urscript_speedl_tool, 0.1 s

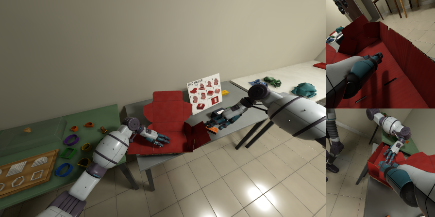R 402 547 440, 11 99 0, -99 11 -2, 33, tips 72 128 92, 38 177 119, 6 185 132. L -85 742 429, -1 100 1, -100 -1 -10, 35, tips 72 -128 91, 38 -178 119, 6 -189 126. Base. Head 0 42. Camera 1514, 0 67 74, 100 0 0

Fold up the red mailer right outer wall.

speedl(in_tool([0.010, 0.076, -0.018, 0.13, 0.01, 0.04]), a=5) # right
rq_move(183) # right
set_thumb([0.000, 0.000, 0.000]) # right
set_index([0.000, 0.000, 0.000]) # right
set_middle([0.000, 0.000, 0.000]) # right
speedl(in_tool([0.026, 0.038, -0.087, 0.03, 0.05, 0.01]), a=5) # left
rq_move(194) # left
set_thumb([0.000, 0.000, 0.000]) # left
set_index([0.000, 0.000, 0.000]) # left
set_middle([0.000, 0.000, 0.000]) # left
set_base([0.000, 0.000, 0.00])
set_head([0.00, 0.00])
